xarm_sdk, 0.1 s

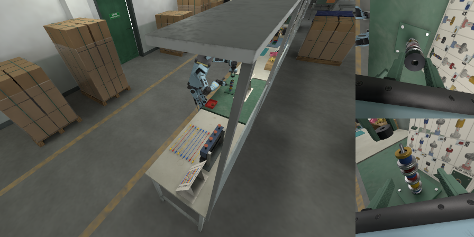R 439 -111 1014, 74 60 -32, 63 -78 0, 88. L 494 -2 1082, 9 2 -100, 97 -23 8, 38. Base. Camera 442 -2267 2272, -28 67 -69, 94 32 -7
right.set_servo_cartesian([438.8, -111.3, 1014.1, 179.8, -71.5, 39.2])
right.set_gripper_position(677)
left.set_servo_cartesian([493.6, -1.6, 1081.7, 175.5, -2.2, 76.9])
left.set_gripper_position(296)
base.move(0.0, 0.0, 0.0)

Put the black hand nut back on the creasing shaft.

right.set_servo_cartesian([438.4, -111.2, 1014.4, 179.8, -71.6, 39.2])
left.set_servo_cartesian([495.6, -13.1, 1078.8, 177.2, -1.1, 83.4])
left.set_gripper_position(251)
